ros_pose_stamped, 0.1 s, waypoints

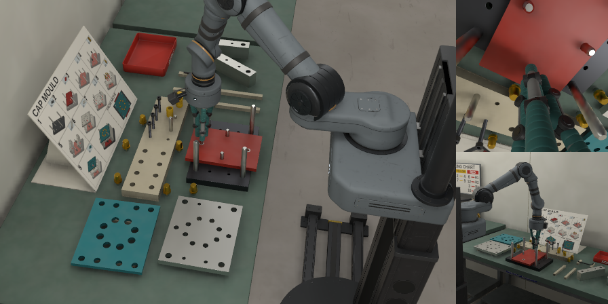R 512 -181 79, 1 1 -100, -97 26 -1, 10. Base. Camera 278 1133 1304, 8 -71 -70, -99 -15 4
pose: {position: {x: 0.5121, y: -0.1808, z: 0.0786}, orientation: {x: -0.608, y: 0.794, z: 0.000, w: 0.006}}
gripper: {position: 0.0102}
base: {forward: 0.0000, left: 0.0000, turn_left: 0.000}

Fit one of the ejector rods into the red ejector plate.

pose: {position: {x: 0.5126, y: -0.1800, z: 0.0797}, orientation: {x: -0.611, y: 0.792, z: 0.001, w: 0.001}}
gripper: {position: 0.0003}
base: {forward: 0.0000, left: 0.0001, turn_left: 0.000}
